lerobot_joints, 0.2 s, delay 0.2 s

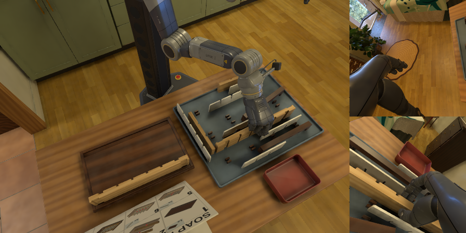R joints 6 31 4 74 -15 -70 20, 604 -316 62, 0 0 -100, 87 -50 0, 21, tips 16 29 125, 24 65 126, 6 65 126, -10 40 66, -21 39 59. L joints -12 41 -4 111 -8 -115 10, 493 113 266, 0 0 -100, -100 0 0, 96, tips 15 12 123, 21 -106 124, 4 -106 125, -13 -107 122, -28 -104 102. Torso joints 670. Base. Camera 603 -761 759, -32 40 -86, 83 55 -5
{"right_j1.pos": 6.0, "right_j2.pos": 30.9, "right_j3.pos": 3.9, "right_j4.pos": 74.5, "right_j5.pos": -14.6, "right_j6.pos": -70.5, "right_j7.pos": 20.3, "right_grip.pos": 22, "right_thumb_x.pos": 15.5, "right_thumb_y.pos": 29.1, "right_thumb_z.pos": 124.6, "right_index_x.pos": 24.0, "right_index_y.pos": 65.2, "right_index_z.pos": 126.0, "right_middle_x.pos": 5.9, "right_middle_y.pos": 64.6, "right_middle_z.pos": 125.7, "right_ring_x.pos": -9.6, "right_ring_y.pos": 39.9, "right_ring_z.pos": 65.8, "right_little_x.pos": -21.5, "right_little_y.pos": 39.2, "right_little_z.pos": 59.3, "left_j1.pos": -12.3, "left_j2.pos": 41.1, "left_j3.pos": -3.7, "left_j4.pos": 110.5, "left_j5.pos": -7.9, "left_j6.pos": -115.4, "left_j7.pos": 10.2, "left_grip.pos": 100, "left_thumb_x.pos": 15.0, "left_thumb_y.pos": 12.0, "left_thumb_z.pos": 123.1, "left_index_x.pos": 21.1, "left_index_y.pos": -105.7, "left_index_z.pos": 124.2, "left_middle_x.pos": 4.0, "left_middle_y.pos": -106.2, "left_middle_z.pos": 125.3, "left_ring_x.pos": -12.6, "left_ring_y.pos": -106.9, "left_ring_z.pos": 121.5, "left_little_x.pos": -28.2, "left_little_y.pos": -104.4, "left_little_z.pos": 102.2, "t1.pos": 670.2, "forward.pos": 0.0, "left.pos": 0.0, "turn_left.pos": 0.0}

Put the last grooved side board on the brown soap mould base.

{"right_j1.pos": 5.9, "right_j2.pos": 30.8, "right_j3.pos": 3.9, "right_j4.pos": 74.6, "right_j5.pos": -14.6, "right_j6.pos": -70.5, "right_j7.pos": 20.4, "right_grip.pos": 0, "right_thumb_x.pos": 14.5, "right_thumb_y.pos": 34.1, "right_thumb_z.pos": 124.6, "right_index_x.pos": 24.1, "right_index_y.pos": 57.0, "right_index_z.pos": 125.6, "right_middle_x.pos": 5.9, "right_middle_y.pos": 58.6, "right_middle_z.pos": 125.7, "right_ring_x.pos": -9.6, "right_ring_y.pos": 39.9, "right_ring_z.pos": 65.3, "right_little_x.pos": -21.3, "right_little_y.pos": 39.2, "right_little_z.pos": 59.3, "left_j1.pos": -12.3, "left_j2.pos": 41.1, "left_j3.pos": -3.7, "left_j4.pos": 110.5, "left_j5.pos": -7.9, "left_j6.pos": -115.4, "left_j7.pos": 10.2, "left_grip.pos": 100, "left_thumb_x.pos": 15.0, "left_thumb_y.pos": 12.0, "left_thumb_z.pos": 123.1, "left_index_x.pos": 21.1, "left_index_y.pos": -105.7, "left_index_z.pos": 124.2, "left_middle_x.pos": 4.0, "left_middle_y.pos": -106.2, "left_middle_z.pos": 125.3, "left_ring_x.pos": -12.6, "left_ring_y.pos": -106.9, "left_ring_z.pos": 121.5, "left_little_x.pos": -28.2, "left_little_y.pos": -104.4, "left_little_z.pos": 102.2, "t1.pos": 670.2, "forward.pos": -0.2, "left.pos": 0.0, "turn_left.pos": 0.0}
